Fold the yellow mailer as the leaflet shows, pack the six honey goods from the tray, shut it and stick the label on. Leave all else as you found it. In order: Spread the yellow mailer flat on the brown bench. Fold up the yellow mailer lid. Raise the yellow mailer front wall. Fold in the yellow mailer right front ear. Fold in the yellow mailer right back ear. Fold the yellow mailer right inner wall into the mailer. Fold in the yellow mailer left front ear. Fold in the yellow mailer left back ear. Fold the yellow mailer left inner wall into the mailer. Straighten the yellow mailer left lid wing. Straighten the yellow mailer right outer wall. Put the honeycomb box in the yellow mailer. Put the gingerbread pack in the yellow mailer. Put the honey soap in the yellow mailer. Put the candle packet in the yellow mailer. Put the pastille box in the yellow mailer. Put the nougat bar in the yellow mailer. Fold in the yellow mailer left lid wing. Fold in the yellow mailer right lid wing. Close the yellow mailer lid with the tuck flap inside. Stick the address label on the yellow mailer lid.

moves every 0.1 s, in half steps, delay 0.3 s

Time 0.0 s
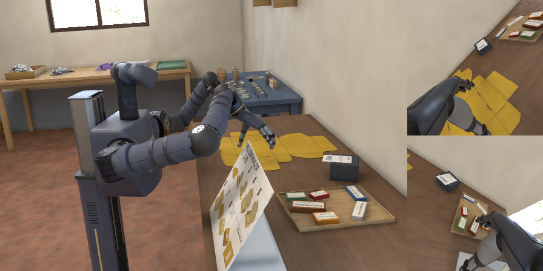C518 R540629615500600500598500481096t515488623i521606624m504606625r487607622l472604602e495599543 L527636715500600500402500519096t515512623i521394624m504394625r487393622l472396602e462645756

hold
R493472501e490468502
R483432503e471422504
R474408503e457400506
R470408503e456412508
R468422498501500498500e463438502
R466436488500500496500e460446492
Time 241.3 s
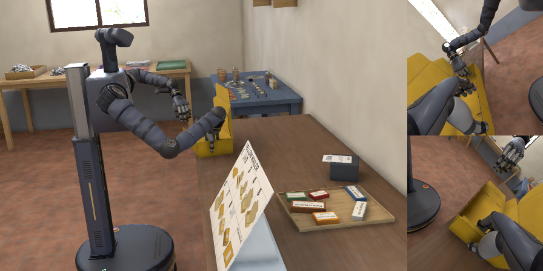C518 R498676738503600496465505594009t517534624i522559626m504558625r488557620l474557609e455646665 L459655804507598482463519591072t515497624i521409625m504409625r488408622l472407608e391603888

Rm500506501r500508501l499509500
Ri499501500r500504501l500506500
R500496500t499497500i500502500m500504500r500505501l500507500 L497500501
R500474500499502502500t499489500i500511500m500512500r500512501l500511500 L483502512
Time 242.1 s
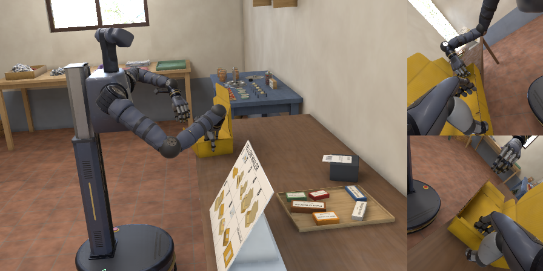C518 R498671738502600496466505594052t515514624i521580626m504580626r487580622l473582610e457644665 L455655806507598482464519591072t515497624i521409625m504409625r488408622l472407608e386599888

R499454524t500497500r500505499 L472514522503504499500
R494472539500504500500 L474516521
R491490551502504501500 L477516520503502499500
R489498559502504501500l499503499 L480520519
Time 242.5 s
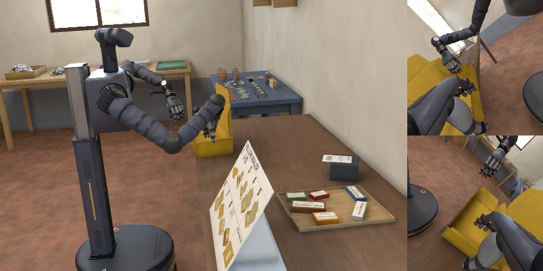C518 R498659741501600496468504595082t515498624i521595626m504596626r487596621l473595607e460640667 L448657812508598484466518592072t515497624i521409625m504409625r488408622l472407608e379589887

R489500559502504501500 L481524515501500498500
R492508554503504499500 L486530515502500496500
R496520545503506499500e496516531 L488536512
R499538530504506502500e488524521 L492540507
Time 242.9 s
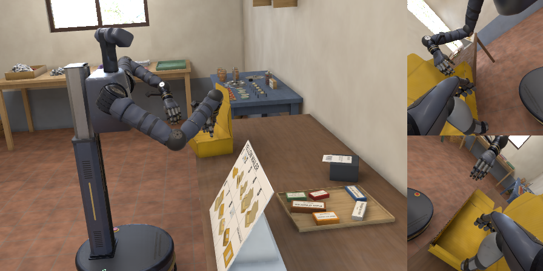C518 R496658753500600497471503596083t515498624i521595626m504596626r487597621l473596607e463640675 L444662816509598485466517593072t515497624i521409625m504409625r488408622l472407608e375584886

R500552518504506502500e483528507 L496538503
R501560507 L499538502
R502558501 L502538501
R501558498 L500540500
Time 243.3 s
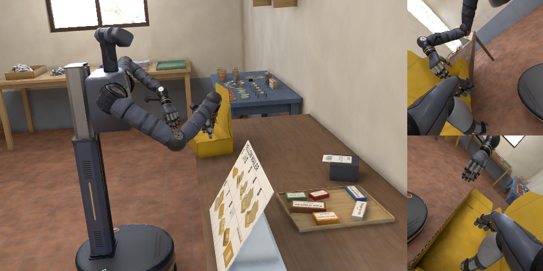C518 R495665760500600499475501597083t515498624i521595626m504596626r487597621l472597606e461644679 L442670817510598485467517593072t515497624i521409625m504409625r488408622l472407608e377586887

R499558497 L502538501
R501544498 L503522499
R500526500
R498516499 L498500499
